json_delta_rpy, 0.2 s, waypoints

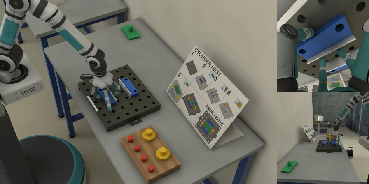R 427 -264 72, 16 -1 -99, 99 -6 16, 69, tips 0 -42 147, 112 -36 130, 25 34 147, -25 34 147, -106 -35 135. Base. Camera -126 -1420 1372, 38 59 -71, 84 -54 0

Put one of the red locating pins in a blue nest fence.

{"arm": {"position": {"x": -1.1, "y": -4.6, "z": 27.5}, "thumb": {"thumb_x": 0.0, "thumb_y": -0.1, "thumb_z": 0.0}, "index": {"index_x": 0.9, "index_y": -0.6, "index_z": -0.9}, "middle": {"middle_x": -0.1, "middle_y": 0.3, "middle_z": 0.0}, "ring": {"ring_x": 0.1, "ring_y": -0.5, "ring_z": -0.1}, "little": {"little_x": -4.6, "little_y": -1.4, "little_z": -3.5}}, "base": {"forward": 0.1, "left": -0.1, "turn_left": 0.0}}
